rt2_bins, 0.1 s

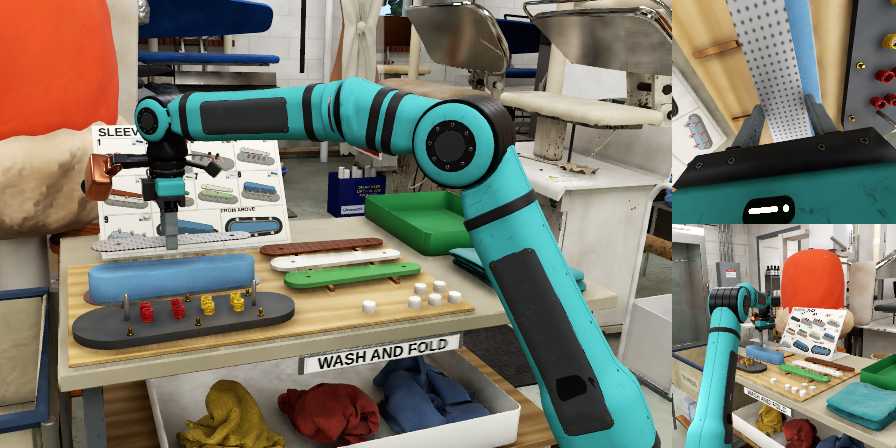R 907 131 103, 1 0 -100, -86 51 -1, 56. Base. Camera -36 863 490, 58 -76 -29, -79 -61 4

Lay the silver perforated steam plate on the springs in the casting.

0 112 138 128 128 128 128 143 128 128 128
